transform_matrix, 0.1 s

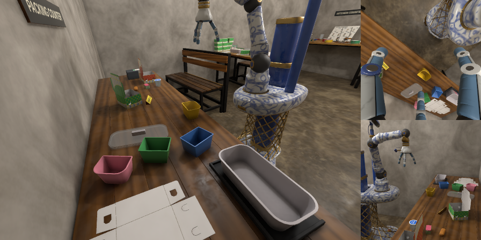R 351 -184 351, 0 0 -100, 0 100 0, 142, tips 0 -82 147, 71 41 147, -71 41 147. Base. Camera 1004 610 422, -44 -75 -50, -84 53 -6
matrix: -1.000 0.000 0.000 0.351 0.000 1.000 0.000 -0.184 0.000 0.000 -1.000 0.351; gripper: 0.142; thumb: 0.000 -0.082 0.147; index: 0.071 0.041 0.147; middle: -0.071 0.041 0.147
base: 0.000 0.000 0.000

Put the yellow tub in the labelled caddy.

stay
